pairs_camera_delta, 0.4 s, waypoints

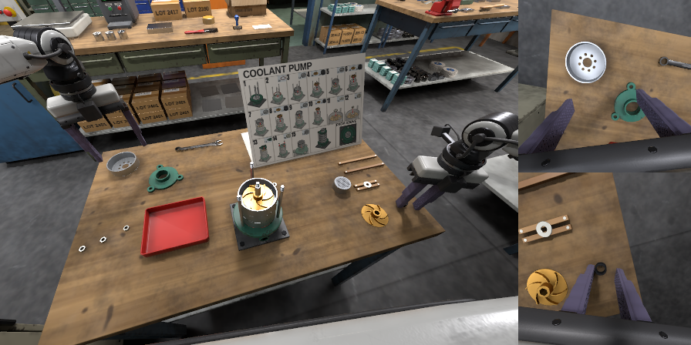R 429 89 563, 0 64 77, 99 12 -10, 35. L -396 -69 565, 0 64 77, 83 -43 36, 106. Base. Head -7 50. Camera 508, 0 -64 -77

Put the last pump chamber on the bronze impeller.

R: position x=-22 y=-16 z=+13 rotation rx=+0.0 ry=-1.9 rz=-2.3 | L: position x=-28 y=+17 z=-13 rotation rx=+0.1 ry=-2.0 rz=-2.3 grip=+10 | base forward=+0 left=+0 turn_left=-3.4
